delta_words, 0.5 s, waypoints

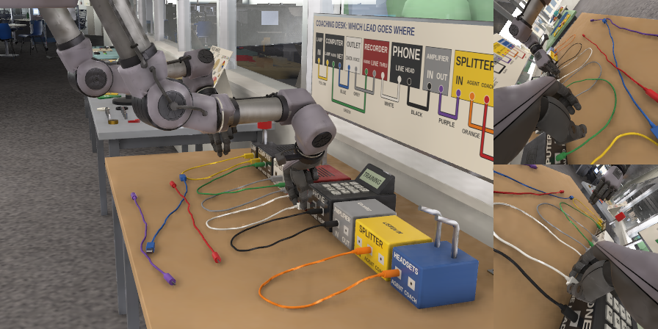R 124 445 1335, 18 98 6, -34 0 94, 10, tips 15 35 124, 22 60 125, 5 60 125, -12 43 56, -28 40 51. L -76 393 1639, 18 98 8, -40 0 92, 29, tips 15 -25 124, 22 -69 126, 5 -69 125, -11 -40 66, -27 -38 59. Base. Camera 1291, 0 26 97, 100 0 0

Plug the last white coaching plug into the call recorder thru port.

R right 8 away 2 ccw 1 close 10t504531485i499482492m500484492r500500500l500499500 L right 0 close 1t500500500i500500500r500500501l500500499 B500500500
